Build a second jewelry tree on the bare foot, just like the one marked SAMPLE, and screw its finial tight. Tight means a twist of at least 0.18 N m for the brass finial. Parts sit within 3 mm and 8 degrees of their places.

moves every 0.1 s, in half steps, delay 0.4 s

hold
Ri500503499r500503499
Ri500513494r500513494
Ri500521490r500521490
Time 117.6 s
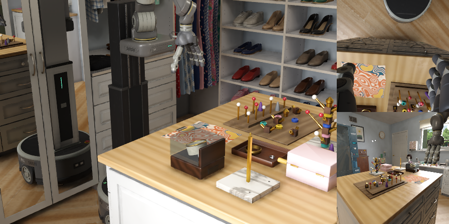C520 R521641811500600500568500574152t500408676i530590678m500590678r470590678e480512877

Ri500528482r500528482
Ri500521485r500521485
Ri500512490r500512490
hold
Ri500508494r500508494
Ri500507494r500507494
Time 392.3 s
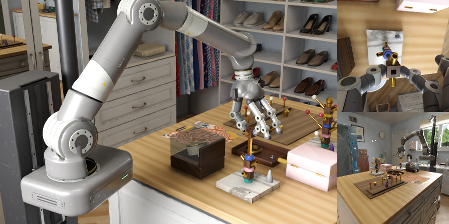C520 R568650619512598488566483427023t500476676i530595676m500522678r470595676e480545581

hold
R500512500
R500526500
R500542500
R500552500
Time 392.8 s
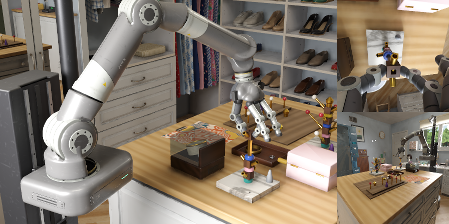C520 R568651619513598488566483427023t500476676i530595676m500522678r470595676e480545581

R500550500
R498542500
R498530500
R500518500
R500508500
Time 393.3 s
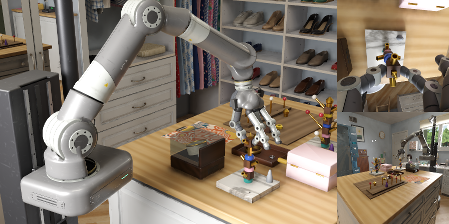C520 R568662619512598488566483427023t500476676i530595676m500522678r470595676e484549583

R500504500500502500500t500506498m500490497
Rt500502499m500497499
Rt500499500m500501500
Rt500498500m500502500
Rt500496500m500503500
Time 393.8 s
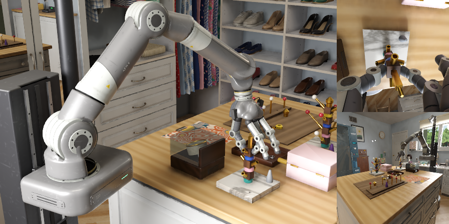C520 R568667619512598488565483426023t500476676i530595676m500522678r470595676e485550584

Rt500495500m500504500
Rt500494500i500514493m500506500r500515492
Ri500520489m500504500r500517491
Ri500522487r500520488
Ri500516489r500516489
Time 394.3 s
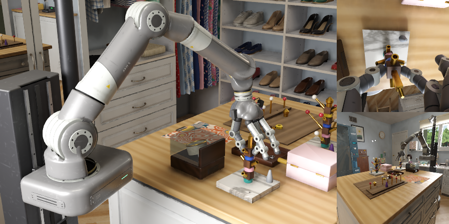C520 R568667619512598488565483426032t500472676i530595676m500527678r470595676e485550585

Ri500511491r500513490
Ri500507494r500509493
Rr500505496
hold
Ri500501499r500501499
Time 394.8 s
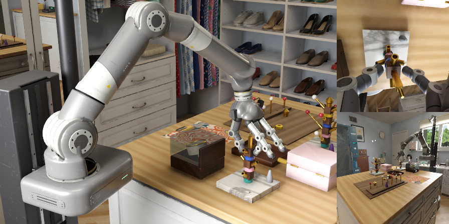C520 R568667619512598488565483426038t500468676i530620661m500530678r470619662e485550585

R500496498
R500484498
R500468498502498500500
R500444496506492500500r500502498
R502424492510486500500
R508412486512482500500
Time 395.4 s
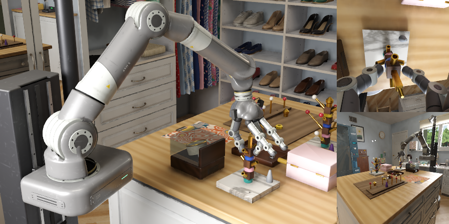C520 R568666619512598488565483426038t500468676i530624657m500530678r470623658e485550584

R512410478514482500500
R518422470514482502500
R522442464512484502500
R526474462508488500500
R526504462506492500500
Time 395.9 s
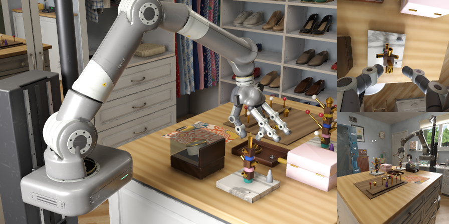C520 R570645616514599499574489434038t500468676i530624657m500530678r470623659e479541573

R526538460506494502500
R528564458t500498500m500502500
R526574462
R522568470
R514548478
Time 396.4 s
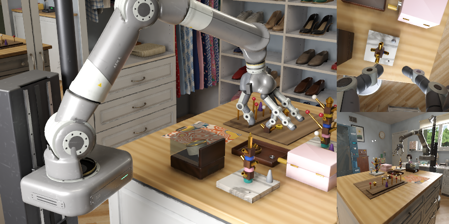C520 R576639607513599507581494442038t500468676i530624657m500530678r470623659e482540565

R508526482500500498500
R504510490
hold
hold
hold
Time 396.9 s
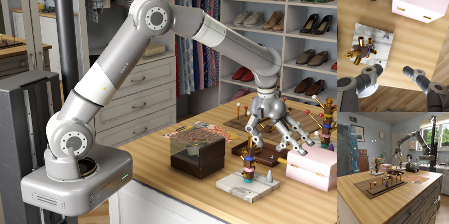C520 R582656599512599508582495442042t500466676i530624657m500532678r470623659e489545564

R500498500 B497500498
B490500494
B479500488
B468500482
B459501477
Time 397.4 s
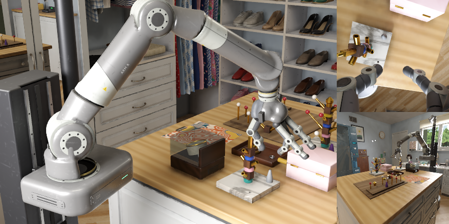C520 R582657598513599509581495442042t500466676i530624657m500532678r470623659e489545564

R498498500 B451501472
B444502469
B439502465
B436502464
R498500500 B435502464
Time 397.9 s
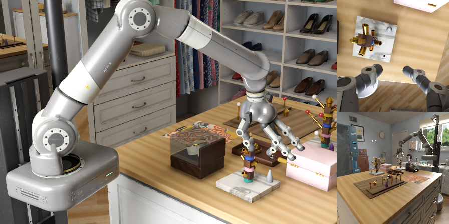C520 R569657595513599508577495436042t500466676i530624657m500532678r470623659e473545569

B435502464
B438502465
B443502468
B450502472
B458501477
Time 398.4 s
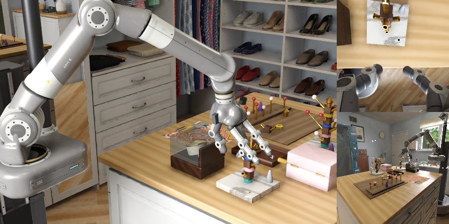C520 R541657594514599506566495425042t500466676i530624657m500532678r470623659e446545580

B466501482
R502500502 B476501487
B488500494
B496500498
B495500494
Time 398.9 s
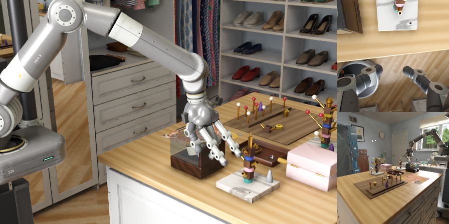C520 R524657594515599504559494419042t500466676i530624657m500532678r470623659e426545591

B490500487
B484501481
B479501476
B474501472
R498500500 B469501467
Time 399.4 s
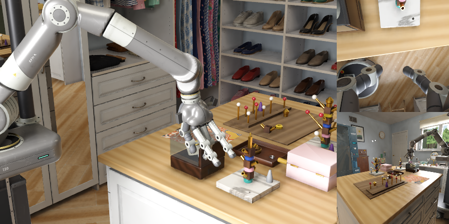C520 R522657593515599504557495418042t500466676i530624657m500532678r470623659e423545593

B464502461
B459502455
R500500498 B454502451
R500500500 B450503446
B447503441
